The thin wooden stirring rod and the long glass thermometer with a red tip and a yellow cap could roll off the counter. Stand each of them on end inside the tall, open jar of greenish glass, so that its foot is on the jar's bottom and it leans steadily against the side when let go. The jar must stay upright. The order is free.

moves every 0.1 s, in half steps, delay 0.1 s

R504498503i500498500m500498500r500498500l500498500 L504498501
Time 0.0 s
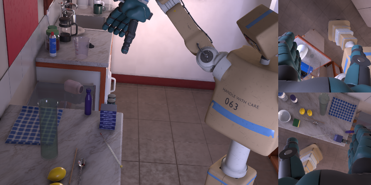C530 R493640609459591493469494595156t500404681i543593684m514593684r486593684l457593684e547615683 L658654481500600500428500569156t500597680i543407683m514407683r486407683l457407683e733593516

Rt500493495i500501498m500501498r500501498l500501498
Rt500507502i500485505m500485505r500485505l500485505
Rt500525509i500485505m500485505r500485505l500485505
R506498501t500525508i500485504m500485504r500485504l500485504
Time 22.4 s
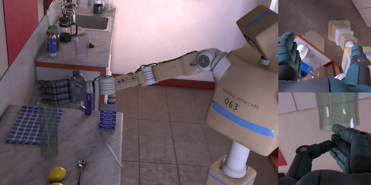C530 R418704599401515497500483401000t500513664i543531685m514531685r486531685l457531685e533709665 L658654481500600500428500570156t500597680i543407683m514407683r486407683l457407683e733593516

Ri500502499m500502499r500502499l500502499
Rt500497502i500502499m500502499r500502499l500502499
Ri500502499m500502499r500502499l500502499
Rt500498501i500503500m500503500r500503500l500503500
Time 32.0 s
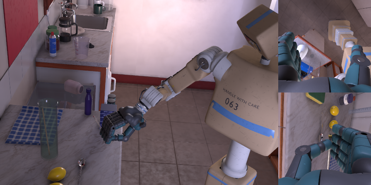C530 R493745575436567462432428489000t500507670i543531684m514531684r486531684l457531684e564731672 L658654480500600500428500569156t500597680i543407683m514407683r486407683l457407683e733593516

R461402482474510515500
R459402481474510515500
R459404483474510517500
R459404483476508517500
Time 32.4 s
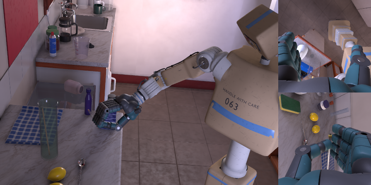C530 R483724570427552456439421509000t500507670i543531684m514531684r486531684l457531684e550720674 L658654480500600500428500569156t500597680i543407683m514407683r486407683l457407683e733593516

R462404486476508515500
R461404490474508515500
R461402492472508515500
R460402494472508515500t500504495i500499500m500499500r500499500l500499500
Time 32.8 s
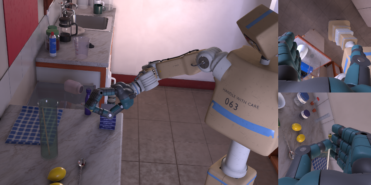C530 R474704567419535452449419527000t500507670i543530683m514530684r486530683l457530683e540709675 L658654480500600500428500570156t500597680i543407683m514407683r486407683l457407683e733593516

R462402496473508513500t500505492
R464400497473508513500
R464398495471508512500m500498500r500498500
R464398497469506512500i500496499m500496499r500496499l500496499
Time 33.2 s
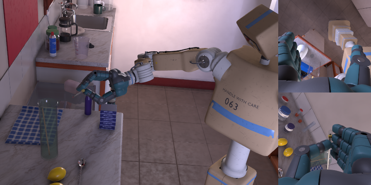C530 R465683565414518452458422547000t500506667i543531684m514531684r486531684l457531684e531695676 L658654481500600500428500570156t500597680i543407683m514407683r486407683l457407683e733593516

R463400502469506512500i500495499m500495499r500495499l500495499
R461406508467506510500
R461412510464506507500
R462426515462504504500
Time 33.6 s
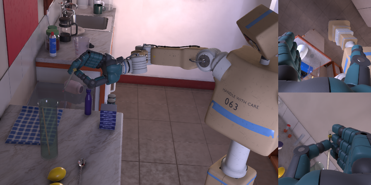C530 R455662565411501454464434566000t500506667i543531684m514531684r486531684l457531684e527685675 L658654481500600500428500570156t500597680i543407683m514407683r486407683l457407683e733593516

R464440515463502502500
R466462515464502498500
R468478514466502495500
R473488513471502494500
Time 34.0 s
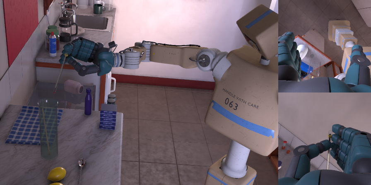C530 R447652568410490457465455582000t500505667i543531684m514531684r486531684l457531684e525680674 L658654481500600500428500570156t500597680i543407683m514407683r486407683l457407683e733593516

R479492512477500495500
R490494508
R499496504496500501500
R506496501
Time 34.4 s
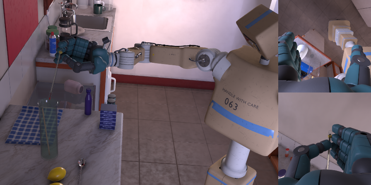C530 R442651570410487458464468588000t500505667i543531684m514531684r486531684l457531684e525682674 L658654481500600500428500570156t500597680i543407683m514407683r486407683l457407683e733593516

R506496501
R502498502
R486506507497502493500
R468518516494504489500
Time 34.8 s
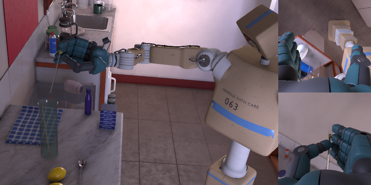C530 R442651570410487458464469588000t500505667i543531684m514531684r486531684l457531684e525683673 L658654481500600500428500570156t500597680i543407683m514407683r486407683l457407683e733593516

R457532520493504484500
R453544521493506482500
R455554521493506482500
R457564520493506482500
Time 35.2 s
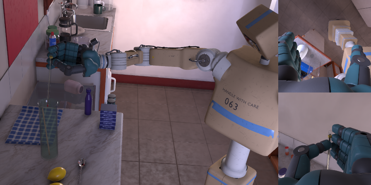C530 R431660574407496462464478591000t500505667i543531684m514531684r486531684l457531684e525685671 L658654481500600500428500569156t500597680i543407683m514407683r486407683l457407683e733593516

R461572520495508483500
R466576517495508483500
R474580517495508485500
R481580514495508485500
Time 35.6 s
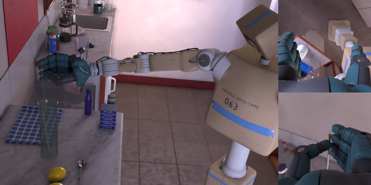C530 R422677578406507467467486593000t500505667i543531684m514531684r486531684l457531684e526694668 L658654481500600500428500570156t500597680i543407683m514407683r486407683l457407683e733593516

R489578512497506487500
R496572509498506489500
R501562506499506494500
R502548502501504496500
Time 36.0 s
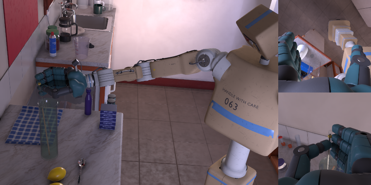C530 R419695580405515472470491595000t500505667i543531684m514531684r486531684l457531684e529703665 L658654481500600500428500570156t500597680i543407683m514407683r486407683l457407683e734593516

R504536503500504498500
R505524503
R506510501
R504500501
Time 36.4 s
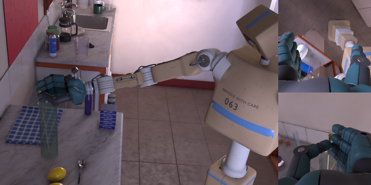C530 R419703580405516474472491596000t500505667i543531684m514531684r486531684l457531684e531709662 L658654481500600500428500570156t500597680i543407683m514407683r486407683l457407683e733593516

hold
hold
hold
hold
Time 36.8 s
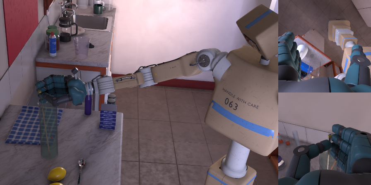C530 R419703580405516474472491596000t500505667i543531684m514531684r486531684l457531684e532710662 L658654481500600500428500570156t500597680i543407683m514407683r486407683l457407683e733593516

R506494499
R506492499
hold
hold
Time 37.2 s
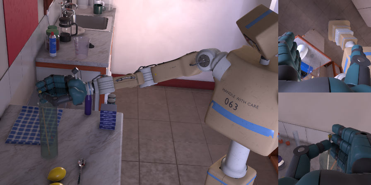C530 R419702580405516474472491596000t500505667i543531684m514531684r486531684l457531684e532710662 L658654481500600500428500570156t500597680i543407683m514407683r486407683l457407683e733593516

hold
Rt500499500i500510500m500510500r500510500l500510500
Rt500499500i500511501m500511501r500511501l500511501
Rt500500501i500511501m500511501r500511501l500511501
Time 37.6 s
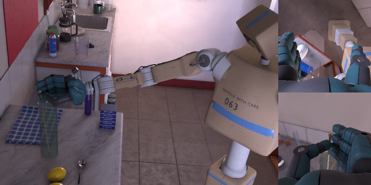C530 R419702580405516474472491596003t500506667i543534684m514534684r486534684l457534684e531710662 L658654481500600500428500570156t500597680i543407683m514407683r486407683l457407683e733593516

Rt500500501i500510500m500510500r500510500l500510500
Ri500507499m500507499r500507499l500507499
Ri500504499m500504499r500504499l500504499
Rt500500499
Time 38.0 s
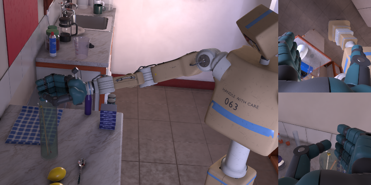C530 R419702580405516474472491596015t500505667i543546684m514546684r486546684l457546684e531710662 L658654481500600500428500570156t500597680i543407683m514407683r486407683l457407683e733593516

hold
hold
R511470508t500462513i500489500m500489500r500489500l500489500
R514444519t500454514i500495500m500495500r500495500l500495500
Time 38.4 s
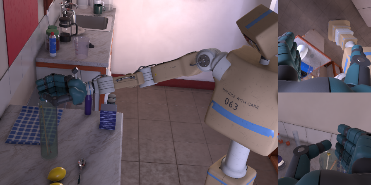C530 R419702580405516474472491596015t500505667i543546684m514546684r486546684l457546684e531710662 L658654481500600500428500570156t500597680i543407683m514407683r486407683l457407683e733593516

R507426536t500450512i500502500m500502500r500502500l500502500
R493422554t500464506i500512500m500512500r500512500l500512500
R480422565t500468501i500516500m500516500r500516500l500516500
R473432570t500472500i500518500m500518500r500518500l500518500
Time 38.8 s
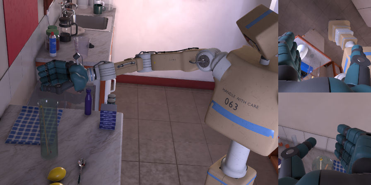C530 R419687589405516473472491596064t500458681i543548684m514548684r486548684l457548684e528694672 L658654481500600500428500570156t500597680i543407683m514407683r486407683l457407683e734593516

R475446562500500500500t500474499i500518499m500518499r500518499l500518499
R482458549t500476499i500519499m500519499r500519499l500519499
R492474527t500480499i500516499m500516499r500516499l500516499
R500488510i500510500m500510500r500510500l500510500
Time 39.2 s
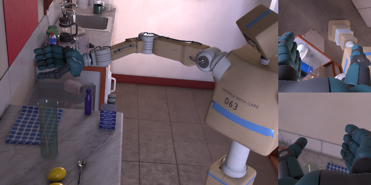C530 R413677601405516473472492596119t500428681i543572683m514572683r486572683l457572683e529669682 L658654481500600500428500569156t500597680i543407683m514407683r486407683l457407683e733593515

hold
hold
Rt500498500
hold
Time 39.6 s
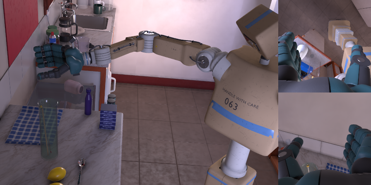C530 R412677601405516474472492596131t500420680i543577683m514577683r486577683l457577683e529669682 L658654481500600500428500570156t500597680i543407683m514407683r486407683l457407683e733593516

R507494504
R507496504
hold
R506496501
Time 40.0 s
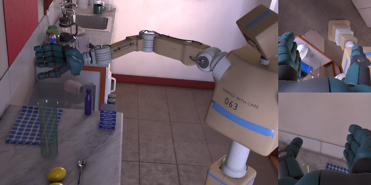C530 R413677602405516474472491596132t500420680i543577683m514577683r486577683l457577683e529669683 L658654481500600500428500570156t500597680i543407683m514407683r486407683l457407683e733593515

hold
hold
hold
hold
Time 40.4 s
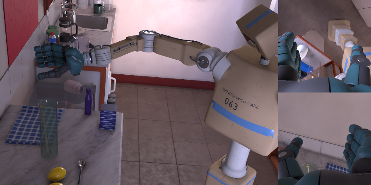C530 R413677602405516474472491596132t500420680i543577683m514577683r486577683l457577683e529669683 L658654481500600500428500570156t500597680i543407683m514407683r486407683l457407683e733593515

hold
hold
hold
hold
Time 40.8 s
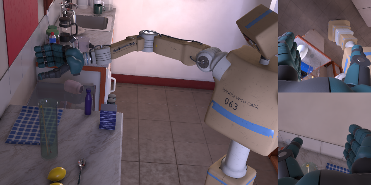C530 R413677602405516474472491596132t500420680i543577683m514577683r486577683l457577683e529669683 L658654481500600500428500570156t500597680i543407683m514407683r486407683l457407683e733593515

hold
hold
hold
hold
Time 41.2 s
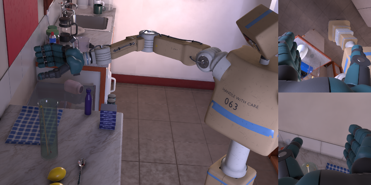C530 R413677602405516474472491596132t500420680i543577683m514577683r486577683l457577683e529669683 L658654481500600500428500570156t500597680i543407683m514407683r486407683l457407683e733593515

hold
hold
hold
hold
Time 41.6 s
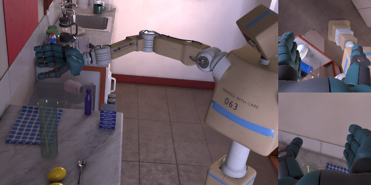C530 R413677602405516474472491596132t500420680i543577683m514577683r486577683l457577683e529669683 L658654481500600500428500570156t500597680i543407683m514407683r486407683l457407683e733593515

done
